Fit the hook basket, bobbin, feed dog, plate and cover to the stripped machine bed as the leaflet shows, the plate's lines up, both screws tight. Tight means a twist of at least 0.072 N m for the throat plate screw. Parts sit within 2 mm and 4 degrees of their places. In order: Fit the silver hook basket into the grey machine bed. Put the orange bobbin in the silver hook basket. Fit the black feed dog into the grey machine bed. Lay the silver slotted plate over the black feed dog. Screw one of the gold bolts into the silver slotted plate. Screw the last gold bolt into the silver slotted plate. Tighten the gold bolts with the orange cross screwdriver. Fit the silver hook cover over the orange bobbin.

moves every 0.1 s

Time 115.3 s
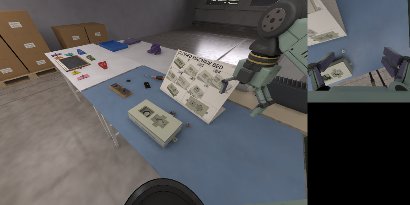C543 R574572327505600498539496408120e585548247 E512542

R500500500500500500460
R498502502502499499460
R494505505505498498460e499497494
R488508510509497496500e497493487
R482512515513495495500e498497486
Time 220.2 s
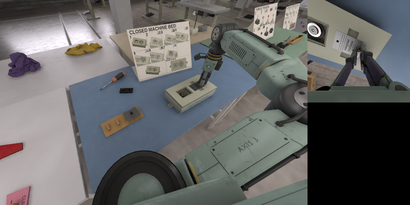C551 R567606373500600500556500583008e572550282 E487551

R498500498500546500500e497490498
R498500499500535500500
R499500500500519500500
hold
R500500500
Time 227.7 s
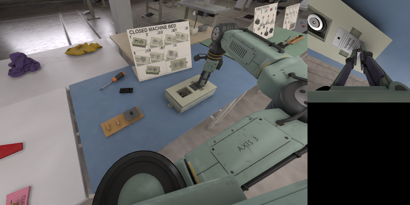C551 R567606373500600501553500585008e572549283 E487551

R498501498500558500500
R498501498499547500500e497491499
R498501499499534500500
R499501500500518500500
R500501500500506500500
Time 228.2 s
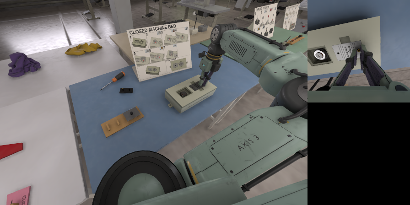C551 R566607372500600500593500536008e571545282 E487551

hold
hold
R500501500500500500514
R500501500500500500506
hold
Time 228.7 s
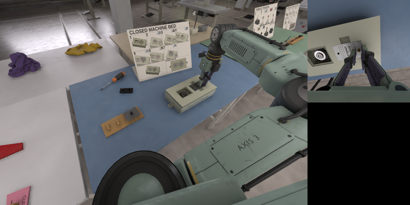C551 R566607372500600500593500536014e571545282 E487551

R500500500
R500500500500493500500
R501500501500482500500
R502500501500468500500e502506500
R502500502500455500500
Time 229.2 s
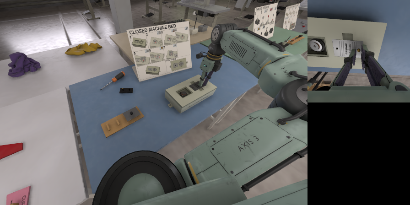C551 R567607372500600500581500558014e571547282 E487551

R502500502500447500500e503510503
R501500503500444500500
R501500503500444500500e502510503
R500500503500444500500
R500500503500443500500e501508504
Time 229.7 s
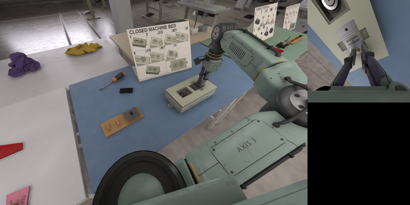C551 R567606374500600500484500599014e573553284 E487551

R499500503500443500500
R498500503500444500500e501509504
R498501502500444500500
R498500502500443500500e500506504
R497500501500444500500
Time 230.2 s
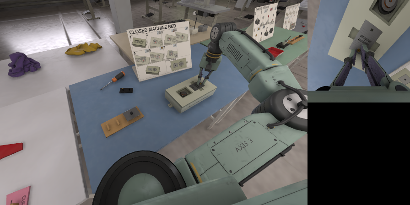C551 R566606375499600500407500536014e573557286 E487551

R497500500500445500500e501506500
R497500500500443500500
R497500500501443500500e501504501
R497500499501443500500
R498500498500443499500e502506498
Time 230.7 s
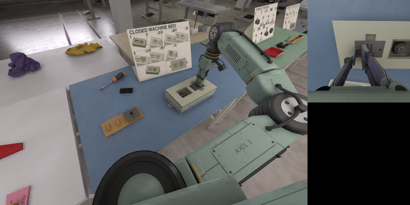C551 R565606375500600500422500437014e574561286 E487551

R498500498500444500500
R498500498500444500500e501503499
R499501497500444500500
R500500496500445500500e502504498
R500500497500445500500e502504497
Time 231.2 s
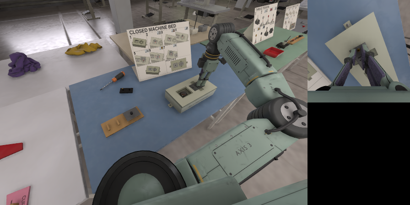C551 R564607373500600500514500401014e575564285 E487551

R501500497500444500500
R501501498500443500500e501505499
R502501498500443500500
R503500498500444499500e501503499
R503500499500450500500
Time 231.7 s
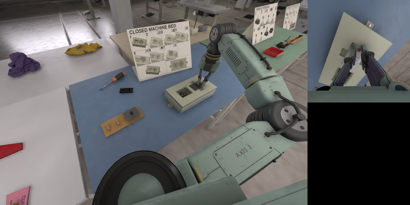C551 R565606372500600500592500461014e575566285 E487551

R502500500500461500500
R501501500500475500500e500501500
R500500500500488500500
hold
R500500500
hold
R500500500500500500486
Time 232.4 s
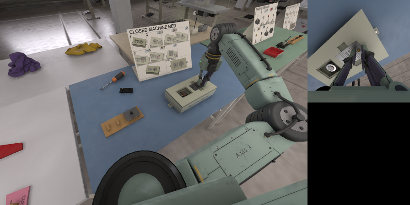C551 R566606372500600500600500491014e576566285 E487551

hold
hold
hold
hold
hold
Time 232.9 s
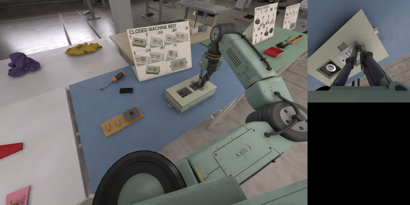C551 R566606372500600500600500491008e576566285 E487551

R500500500500507500500
R499500500500518500500
R498500500500531500500e500497499
R498500501500545500500
R497500501500553500500e499495501
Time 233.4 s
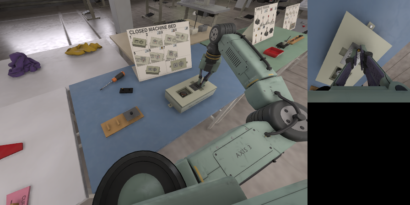C551 R565607372500600500586500449008e575566285 E487551

R498500502500556500500
R498500502500557500500e499496500
R499500503500556500500
R499500503500556500500e498494501
R500500503500556500500
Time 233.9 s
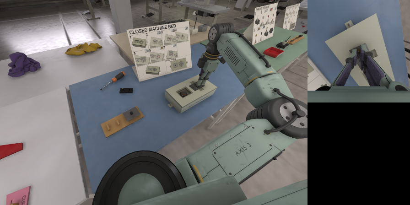C551 R564606374500600500500500400008e575564286 E487551

R501500503500556500500e498494502
R501500503500556500500
R502500502500556500500e499494499
R502500502500556500500
R503500501500556500500e499494498
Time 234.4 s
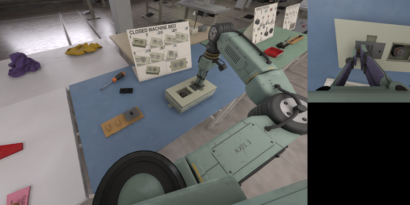C551 R565607375500600500414500448008e574561286 E487551

R503500501500557500500
R503501500500557500500e499492498
R503501500500556500500
R503501499500556500500e499492497
R503501499500557500500
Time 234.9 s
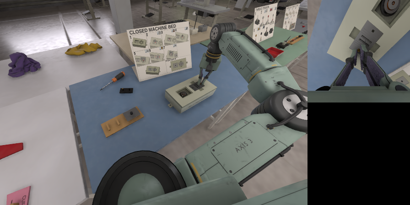C551 R567607375499600500413499549008e573557286 E487551

R502501498500556500500e499491497
R502501498500557500500
R501501497499556500500e499492496
R501501497499556500500
R500501497499556500500e498490496
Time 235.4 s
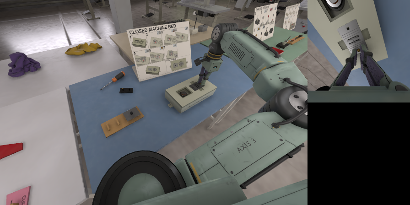C551 R567607374499600500498500600008e573553284 E487551

R499501497500556500500
R499501497500555500500e497488497
R498501498499555500500
R498501498499550500500
R498501499499539500500e496490500
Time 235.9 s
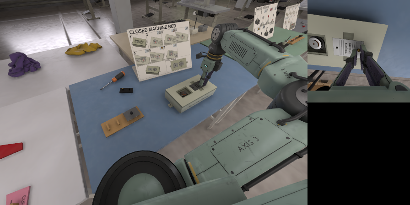C551 R567606372500600500583500556008e571548282 E487551

R499501499500525500500
R499501500500511500500
R500501500
hold
hold
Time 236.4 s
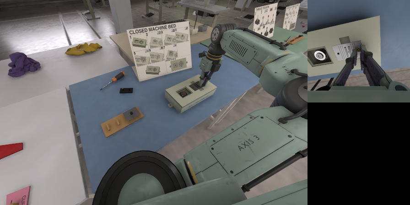C551 R566607372500600500594500535008e571545282 E487551

R500501500500500500515
R500501500500500500506
hold
hold
R501501500500493500500
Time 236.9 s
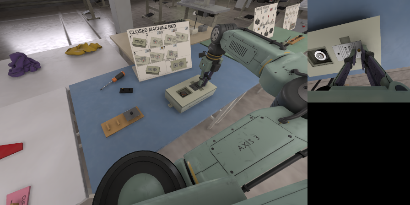C551 R566607372500600500593500536014e571545282 E487551

R501501501500482500500
R502500501500468500500
R502500502500454500500e503509502
R502500503500446500500
R501500504500443500500e502511504
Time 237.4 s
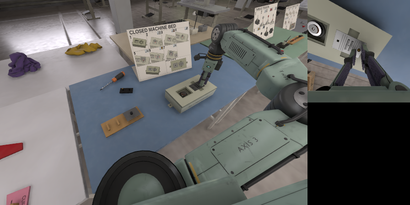C551 R567607373500600500544500590014e572550283 E487551

R501501503500443500500e502510504
R501500503500444500500
R500500503500444500500e502511504
R499500503500444500500e501508503
R498500503500443500500
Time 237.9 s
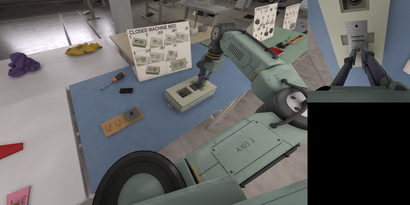C551 R567607374500600500445500584014e573555285 E487551

R498500502500443500500e501508502
R497501502500444500500
R497500501500444500500e500505503
R497500501500445500500
R498501500500443500500e501505500
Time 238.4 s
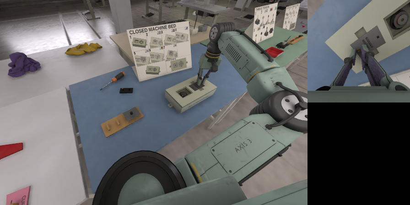C551 R566607375500600500400500495014e573559286 E487551

R497501500500443500500
R497500499500444500500e501505500
R497500498500444500500
R498500498500444500500e502506497
R499500498500444500500
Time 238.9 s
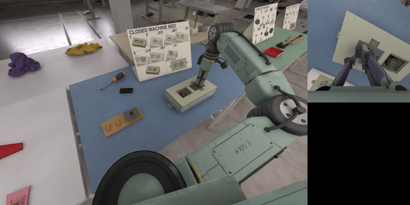C551 R564606374500600500455500411014e574562286 E487551

R499501497500444500500e502504497
R500501497500444500500
R501501496500444500500e502504497
R501501497500443500500e502504497
R502501497500443500500
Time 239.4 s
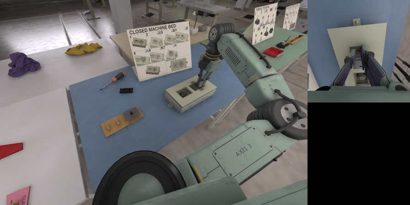C551 R564606373500600500545500411014e575565285 E487551

R502501498500444500500e501504500
R503501498500444500500
R503500499500450500500
R502500500500461500500e500502500
R501500500500475500500
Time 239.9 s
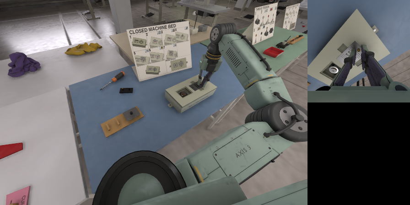C551 R566606372500600500598500481014e576567285 E487551

R500500500500488500500
hold
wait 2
R500500500500501500486
hold
hold
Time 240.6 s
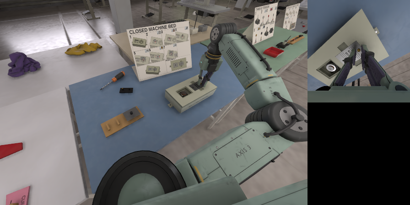C551 R566606372500600500600500491014e576567285 E487551

hold
hold
hold
hold
hold
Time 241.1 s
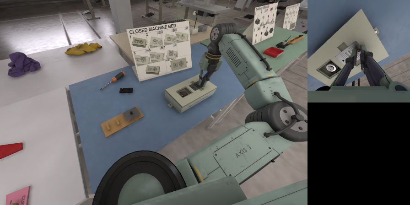C551 R566606372500600500600500491008e576567285 E487551

R500500500500506500500
R499500500500517500500
R498500500500531500500e500496499
R498500501500545500500
R498500501500552500500e499494501
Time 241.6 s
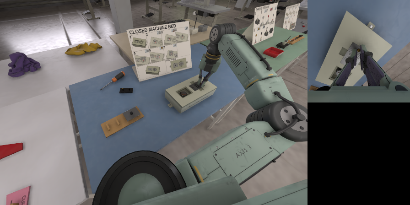C551 R565607372500600500587500450008e576566285 E487551

R498500502500556500500
R498500502500556500500e499496501
R499501503500556500500
R499501503500556500500e498494502
R500501503500557500500
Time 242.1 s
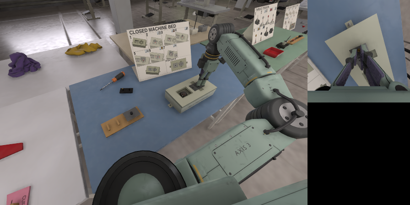C551 R564607374500600500512500401008e575564286 E487551

R500501503500556499500e498494501
R501501503500557499500
R502501502500556500500e499495500
R502501502500557500500
R503501501500557500500e499494499
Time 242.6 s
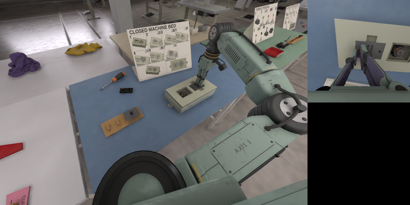C551 R565607375500600500415500448008e574561287 E487551

R503501501500557500500
R503501500500557500500e499492499
R503501500500556500500
R503501499500556500500
R503501499500556500500e499492498
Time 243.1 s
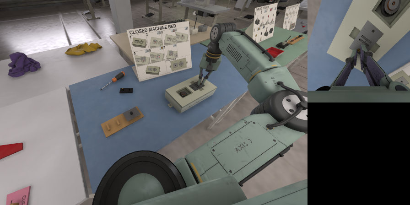C551 R567607375499600500412499548008e573558286 E487551

R502501498500557500500
R502501498500556499500
R501501497499555500500e499492497
R501501497500556500500
R500501497500557500500e498489496
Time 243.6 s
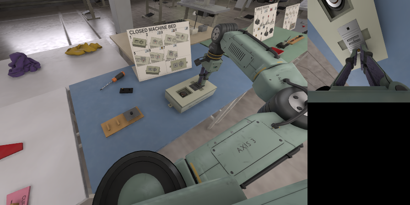C551 R567607374500600500498500600008e573554284 E487551

R499501497499556500500
R499501497499556500500e497488497
R498501497499557500500
R498501498500549500500
R498501499500538500500e497491499
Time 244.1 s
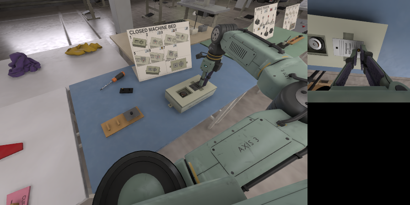C551 R567607372500600501583500556008e572548282 E487551

R499501499499525500500
R499501500499511500500
R500501500
R500501500500500500500
hold
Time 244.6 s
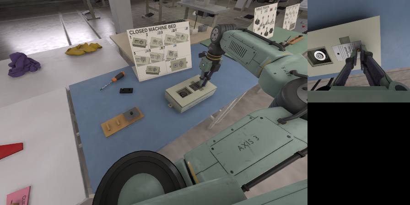C551 R566607372500600500594500535008e571546282 E487551

hold
R500501500500499500514
R500501500500499500506
hold
hold
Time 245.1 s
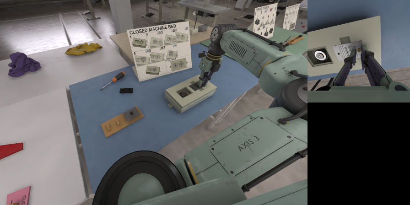C551 R566607372500600500594500535014e571546282 E487551

R501501500500493500500
R502501501500483500500
R502501502500469500500
R502501502500454500500e503510501
R502501502500446500500
